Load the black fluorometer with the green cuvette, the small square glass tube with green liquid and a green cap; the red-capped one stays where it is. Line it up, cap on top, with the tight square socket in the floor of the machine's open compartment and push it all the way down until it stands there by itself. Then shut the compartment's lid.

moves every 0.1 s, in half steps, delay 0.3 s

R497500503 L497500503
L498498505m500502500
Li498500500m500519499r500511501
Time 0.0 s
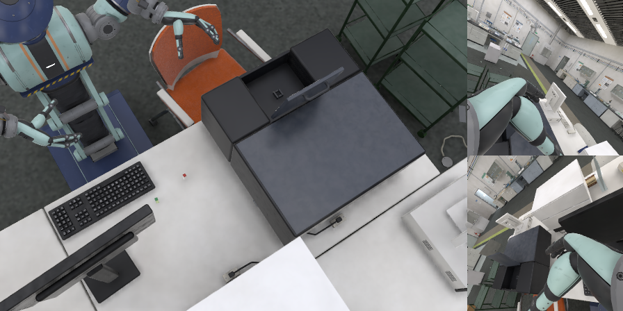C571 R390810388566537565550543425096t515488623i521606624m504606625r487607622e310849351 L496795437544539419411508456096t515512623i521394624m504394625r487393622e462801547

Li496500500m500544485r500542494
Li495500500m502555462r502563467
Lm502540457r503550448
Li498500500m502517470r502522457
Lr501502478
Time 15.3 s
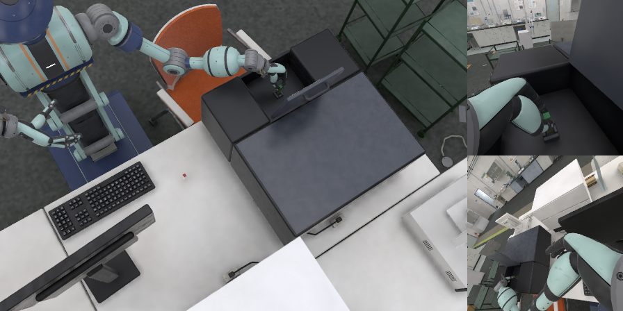C571 R390810388566537565550543425096t515488623i521606624m504606625r487607622e309849351 L578931480524590464417499444000t516463624i516441625m506455563r490457556e465907498

L497504503
L496510506
L496514506
L497518503
L496520502
L496518502
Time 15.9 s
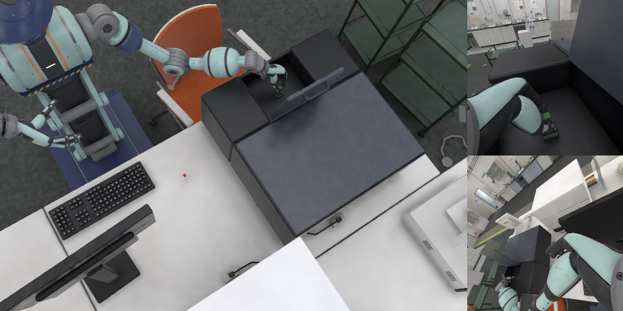C571 R390810388566537565550543425096t515488623i521606624m504606625r487607622e309849351 L578933480524590464417499444000t516463624i516441625m506455563r490457556e464907498

L499510503
hold
L496504502
hold
Lt500489496i502510496
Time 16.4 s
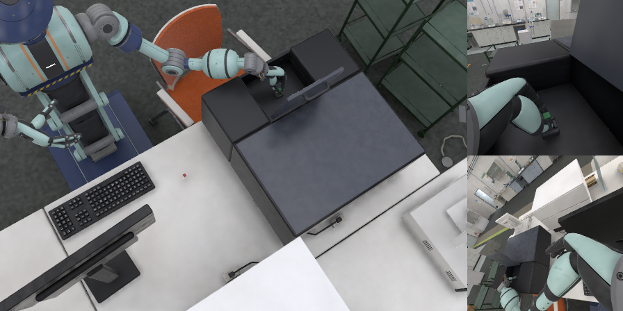C571 R390810388566537565550543425096t515488623i521606624m504606625r487607622e310849351 L578937480524590463417499444000t516463624i516441625m506455563r490457556e464908498

Lt500496499i501504499
Lt500501500i500499500
hold
Lt500501500i499499500
hold
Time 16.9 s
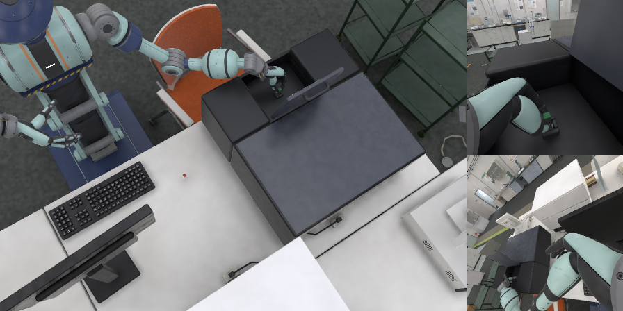C571 R390810388566537565550543425096t515488623i521606624m504606625r487607622e309849351 L578938480524590463417499444001t516463624i516441625m506455563r490457556e464908498

Lt500503500i499497500
Lt500508500i500493500m500501503r500501503
Lt499508500i499493500m500500504r500502506
Li500496500m500501508r500503507
Lr500502506
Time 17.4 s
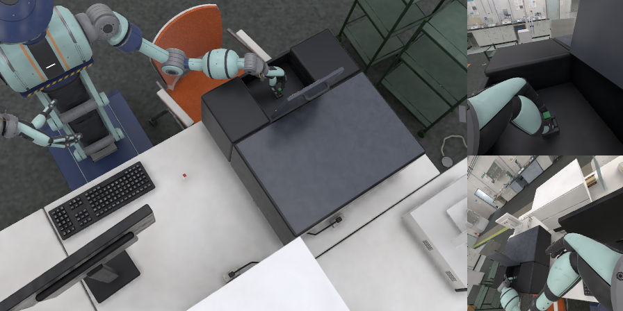C571 R390810388566537565550543425096t515488623i521606624m504606625r487607622e309849351 L578938480524590464417499444004t516466625i515438626m506455563r490457556e463908498

Li500501500m500499504r500501504
L497496503m500500502r500500503
L493480505m500500502
L491464508
L491450508m500500502
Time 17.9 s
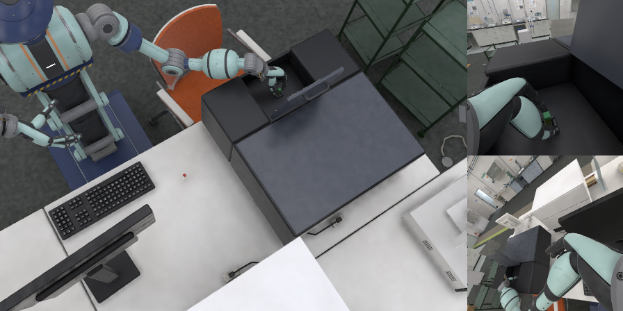C571 R390810388566537565550543425096t515488623i521606624m504606625r487607622e310849351 L578938480524590463417499444015t515474625i515432626m506456571r490460564e463908498

L489442505500502500500t500501500i500499500
L488436498502508495500t500504500i500496500
L488434492506516489500t500508500i500493500
L484430483511522484500t500510500i500490500
L481424476512524482500t500511500i500489500
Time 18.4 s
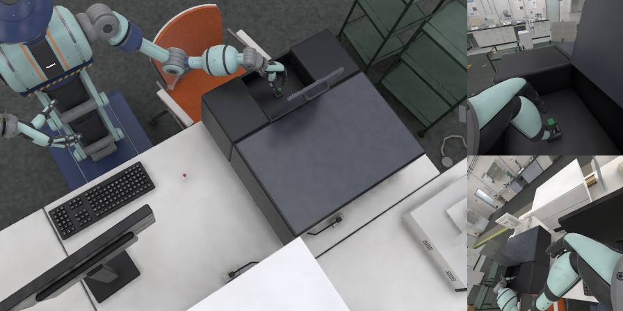C571 R390810388566537565550543425096t515488623i521606624m504606625r487607622e310849351 L577928481524590463417499444015t515474625i515432626m507456573r490460566e464907498

L481422471511526480500t500511500i500489500
L482424469511528480500t500511500i500489500e512488508
L485426470512528482500e517484508
L483424470512526482500e519480505
L482424473511526480500
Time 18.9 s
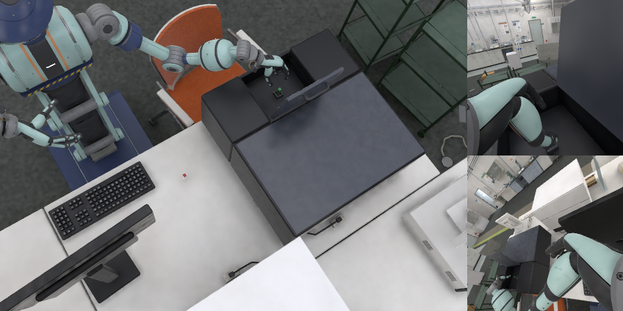C571 R390810388566537565550543425096t515488623i521606624m504606625r487607622e310849351 L574908476531589467409517462036t515488625i515418626m507456574r490460566e464908501

L481422476511528480500
L483424475509528481500
L486426471509526481500
L488428468511526480500
L491432465511528480500
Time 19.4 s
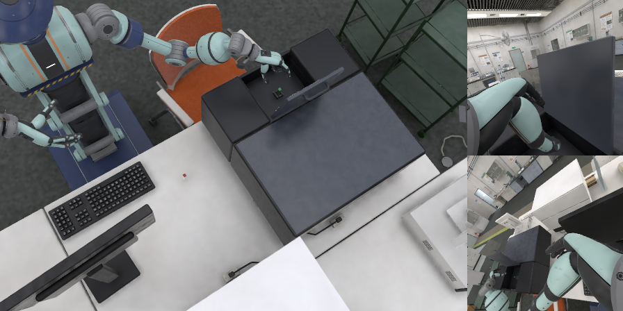C571 R390810388566537565550543425096t515488623i521606624m504606625r487607622e310849351 L570885466540586468408539492047t515495625i515411626m507456574r490460566e468903507

L498438464511528480500
L504446463511526480500
L510454458511526480500
L517464453511526480500
L521474454510524483500
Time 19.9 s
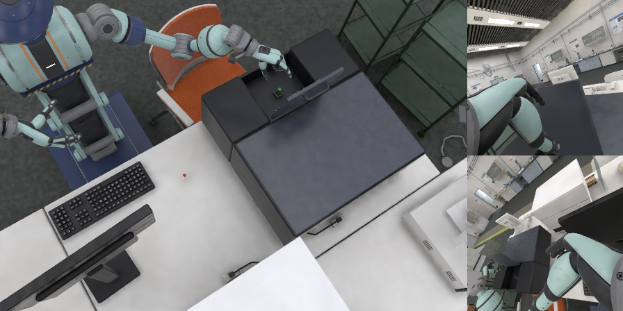C571 R390810388566537565550543425096t515488623i521606624m504606625r487607622e309849351 L569867456546582466418554518047t515495625i515411626m507456574r490460566e473896510

L522482460507520486500
L516490471504514489500
L510496483503510492500
L504498494
hold
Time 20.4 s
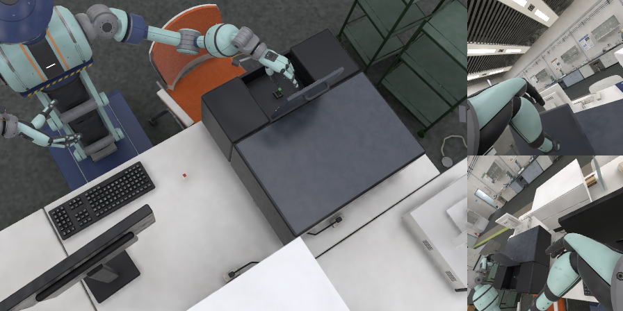C571 R390810388566537565550543425096t515488623i521606624m504606625r487607622e309849351 L575857443552577464434563541047t515495625i515411626m507456574r490460566e479887509

L497500503
hold
hold
hold
L505508496
L511520491
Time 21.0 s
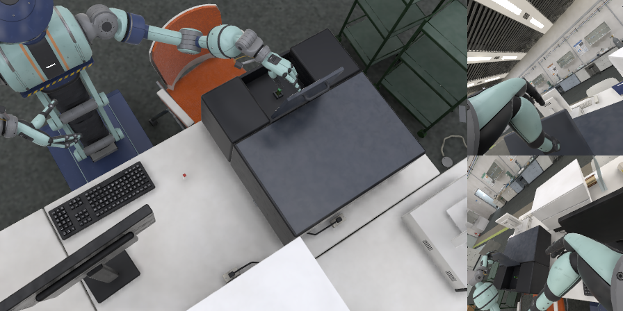C571 R390810388566537565550543425096t515488623i521606624m504606625r487607622e309849351 L576857440553576463438565545047t515495625i515411626m507456574r490460566e480885508

L516528487
L519530488
L516526491t500497500i500504500
L509522496t500493500i500507500
L503512501t500490500i500510500
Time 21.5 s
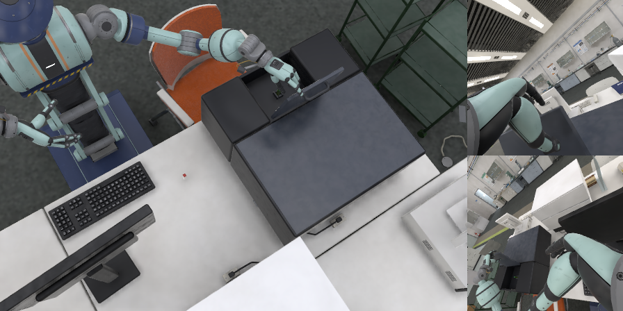C571 R390810388566537565550543425096t515488623i521606624m504606625r487607622e309849351 L580862437553576463438565545047t515495625i515411626m507456574r490460566e480886507

L497504508t500491500i500510500
L487496521497500499500t500491500i500511500
L477492534497500497500t500491500i500511500
L471494545496500495500t500491500i500501500
L466496554496500495500t500491499
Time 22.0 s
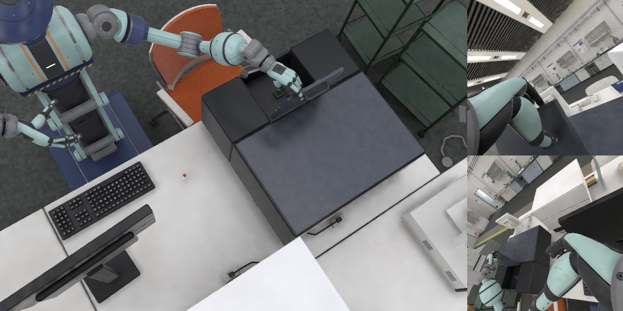C571 R390810388566537565550543425096t515488623i521606624m504606625r487607622e309849351 L581865436553576462438565544031t515485625i515423626m507456574r490460566e480887505

L463498560496500495500i500503499
L460500565495500493500t500498499i500511498r500500499
L453510573495500493500t500496498i501515497m500500497r500500497
L445520580495500493500t501491497i502517496
L443530581494500492500t501492498i502512497m500500497r500500497
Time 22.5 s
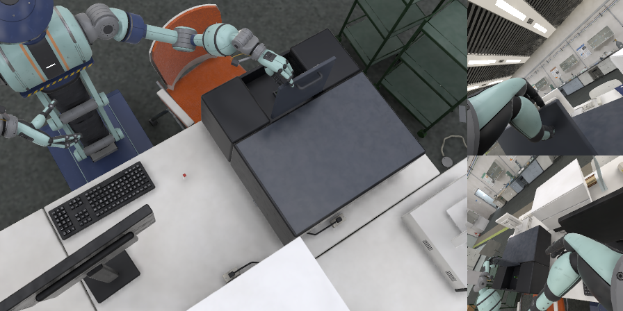C571 R390810388566537565550543425096t515488623i521606624m504606625r487607622e310849351 L573864451557571459442570542016t515473624i515428625m507456574r490460566e473895518

L446540578491500489500t501493499i501509499m500500497r500500497
L448548570491502489500t501493499i501507499m500500497e426554516
L446558567493502490500t501492498i501508498m500500497r500500497
L453566562493500490500t501490498i501509498m500500497r500499497
L460574559491500489500m500500497
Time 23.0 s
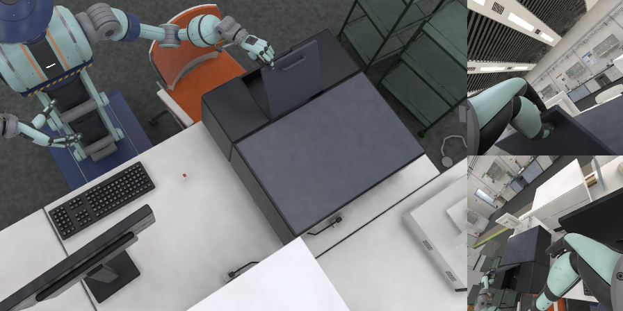C571 R390810388566537565550543425096t515488623i521606624m504606625r487607622e310849351 L559873471563563455449578537005t515468623i516440624m507456569r490460561e453910529

L464584553492500491500t502490497i501509497m500500497r500499498
L470590546494500492500t502489497i501509497r500499498e438524507
L477586534496500495500t502491497i501507498m500499498e457522490
L486578523497500497500t502491498i501505499r500499499e473520477
L493562514498502496500t501492498i500503500r500499499
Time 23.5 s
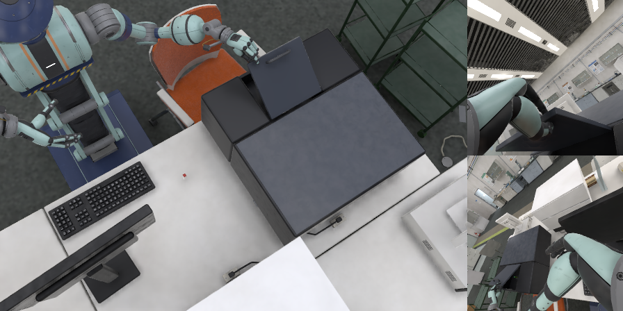C571 R390810388566537565550543425096t515488623i521606624m504606625r487607622e309849351 L549894486569553451457585531004t515468624i516442624m507456564r490458557e429919537

L496552511t501493498i500502500
L499544507499500498500t501494498i500501500
L498540505t501495499i499500500m500500501r500500501
L496532506t500496499i500499500m500500503r500501503
L494520507500500500500m500501504r500501504
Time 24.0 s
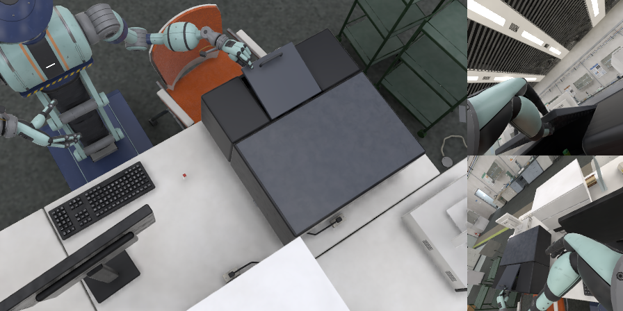C571 R390810388566537565550543425096t515488623i521606624m504606625r487607622e310849351 L547909490570550450459586530006t516469624i516442624m507455563r490457556e422923532

L494512511t500496499r500501503
L493508514t500494499i500502500m499500502
L492504517501500502500t500492498i500504499
L494502516t500494499m500499500
L495502513501500502500t500499499i501502499m501500500
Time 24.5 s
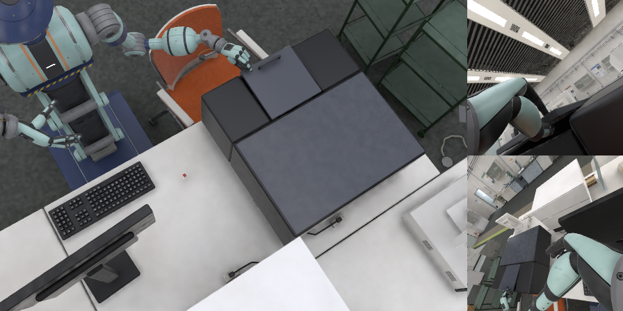C571 R390810388566537565550543425096t515488623i521606624m504606625r487607622e310849351 L546916491571549450460587529007t516470624i516439625m507456567r490458560e419926527

L494504511t499502500i501500500
L493508509502500504500
L494512507t500501500i499498500
L497516503503500501500t500503500i499497500m500501501r500500501
L500518500t500505500i499494500m499501503r500501503
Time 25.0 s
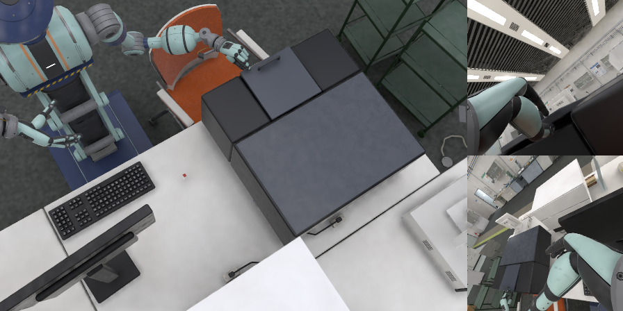C571 R390810388566537565550543425096t515488623i521606624m504606625r487607622e310849351 L545918494570551450459586529008t516471624i516439625m507456567r490458560e418925528

L500510500i499494500m499500505r500501505
Lm499500505
L497500503i500498500m500500502r500500503
Lt499501500m500500502
hold
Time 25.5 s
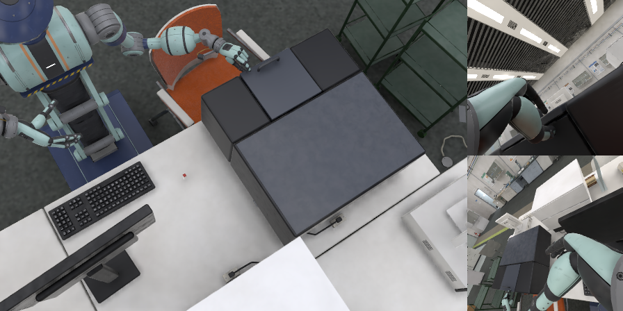C571 R390810388566537565550543425096t515488623i521606624m504606625r487607622e310849351 L545921494570552451458585531016t516475624i515432625m506457571r490460564e418926528

hold
L501500502
hold
hold
L499500503
hold
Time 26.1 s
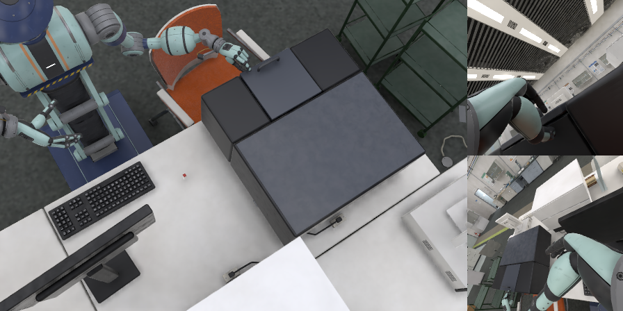C571 R390810388566537565550543425096t515488623i521606624m504606625r487607622e310849351 L545921494570552451458585531017t515476624i515431625m506457574r490459566e417926528

hold
L494486511t500504500i500496500
L489470520t500508500i500492500
L482456529t500510500i500490500
L476446536t500511500i499489500
L475434539t500511500i500489500
L475426539t500512500i500489500
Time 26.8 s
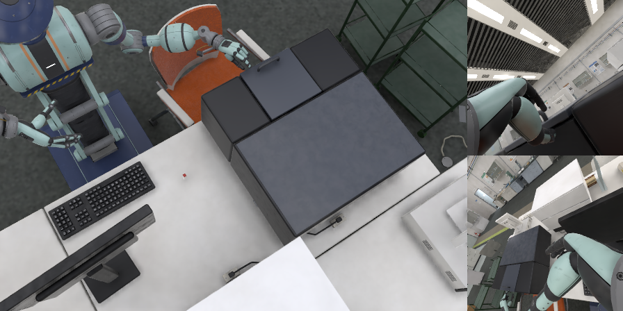C571 R390810388566537565550543425096t515488623i521606624m504606625r487607622e310849351 L543917497570552451458585531025t515481624i515425625m506457574r490459566e417925530

L478432535t500512500i500489500e504472550
L482442529t500511500i500489500e507474543
L485456522t500511500
L490470517t500510499i500491499
L496484511t500508498i500492498
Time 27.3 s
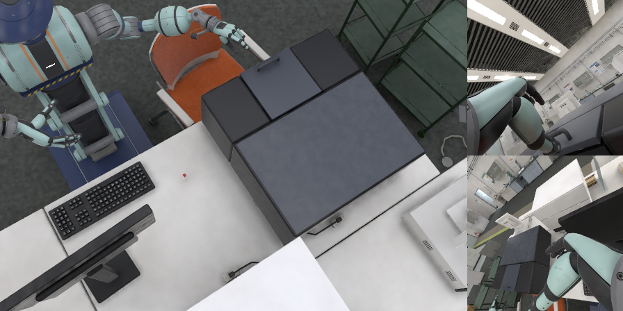C571 R390810388566537565550543425096t515488623i521606624m504606625r487607622e310849351 L537899506570553451458585531052t515499624i515407625m506457574r490459566e413919543

hold
hold
Lt501501500
hold
hold
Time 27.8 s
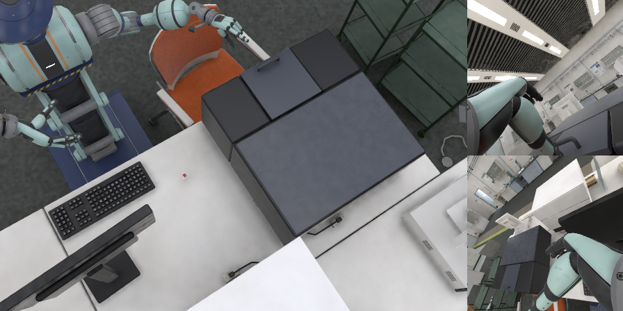C571 R390810388566537565550543425096t515488623i521606624m504606625r487607622e310849351 L536894509570552451458585531070t514512623i515398625m506457574r490459566e413916547

hold
hold
hold
hold
hold
hold
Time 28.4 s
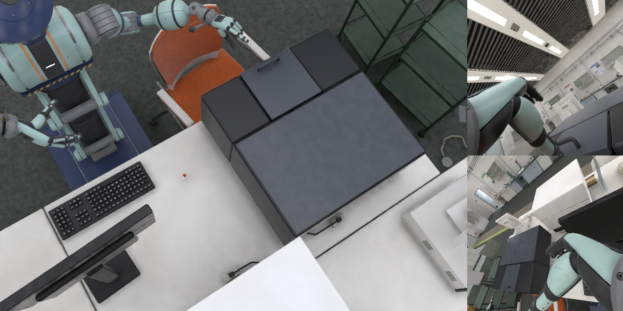C571 R390810388566537565550543425096t515488623i521606624m504606625r487607622e310849351 L536894509570552451458585531070t515513623i515398625m506457574r490459566e413917547

hold
hold
hold
hold
hold
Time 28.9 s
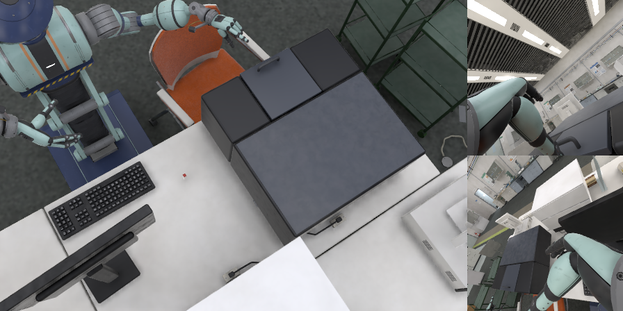C571 R390810388566537565550543425096t515488623i521606624m504606625r487607622e310849351 L536894509570552451458585531070t515513623i515398625m506457574r490459566e413917547

done
